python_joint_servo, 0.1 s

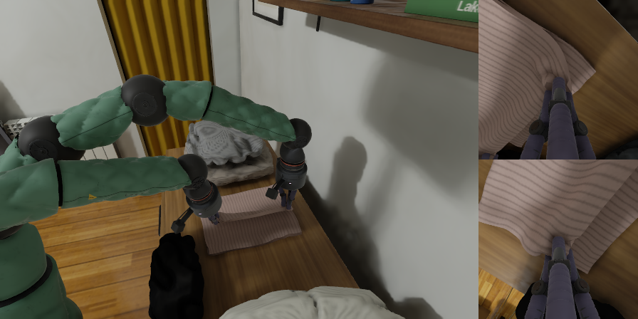R joints -65 85 0 45 2 54 -45, 297 530 75, -6 29 -96, 94 33 4, 8. L joints 47 38 9 56 -15 63 68, 461 683 84, 0 0 -100, 94 33 0, 8. Torso joints 201. Camera 632 164 645, -44 67 -59, 85 53 -3
right.servo_j([-1.139, 1.479, 0.003, 0.790, 0.038, 0.939, -0.790])
right.gripper.move(0.008)
left.servo_j([0.812, 0.658, 0.161, 0.972, -0.269, 1.103, 1.187])
left.gripper.move(0.008)
torso.move(0.201)

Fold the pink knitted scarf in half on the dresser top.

right.servo_j([-1.134, 1.428, 0.038, 0.864, 0.007, 0.907, -0.746])
right.gripper.move(0.005)
left.servo_j([0.796, 0.623, 0.199, 1.033, -0.282, 1.047, 1.188])
